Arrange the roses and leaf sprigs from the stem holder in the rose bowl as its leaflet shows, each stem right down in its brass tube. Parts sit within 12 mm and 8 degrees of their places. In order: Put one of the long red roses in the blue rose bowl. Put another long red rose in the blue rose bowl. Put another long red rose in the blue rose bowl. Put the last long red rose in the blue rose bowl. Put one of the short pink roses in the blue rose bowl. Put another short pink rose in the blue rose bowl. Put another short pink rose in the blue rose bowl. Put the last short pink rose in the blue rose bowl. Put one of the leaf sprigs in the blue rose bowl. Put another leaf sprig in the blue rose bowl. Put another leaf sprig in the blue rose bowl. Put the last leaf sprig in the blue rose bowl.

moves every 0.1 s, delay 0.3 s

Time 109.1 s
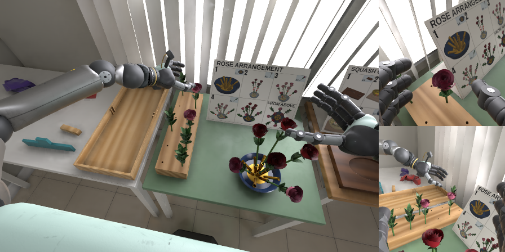C553 R571582320428507569567485573126t500425645i523574647m500574647r477574647e612617208 L494612394569545557557515419074t500547645i523455646m500455647r477455646e385579305

L501524499
L501526499
L500524499
L499518499
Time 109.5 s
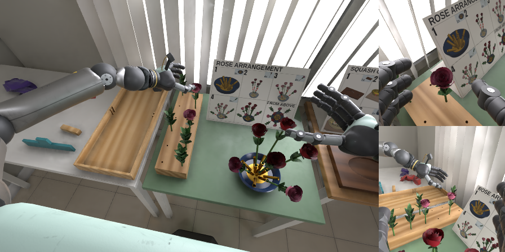C553 R571583320428507569567485573126t500425645i523574647m500574647r477574647e612617209 L494617395569546557557515419074t500547645i523455646m500455647r477455646e386582305

L500509498
L500502499
hold
hold
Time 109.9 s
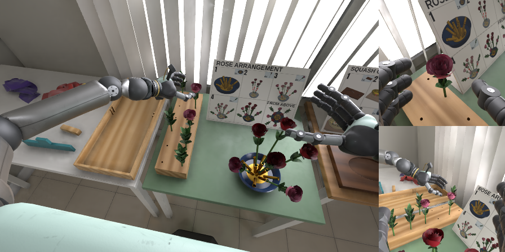C553 R571583320428507569567485573126t500425645i523574647m500574647r477574647e612617209 L494627395569546557557515419074t500547645i523455646m500455647r477455646e387585304

hold
hold
hold
L499498499
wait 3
L504504504t500498500i500504500m500503500r500504500
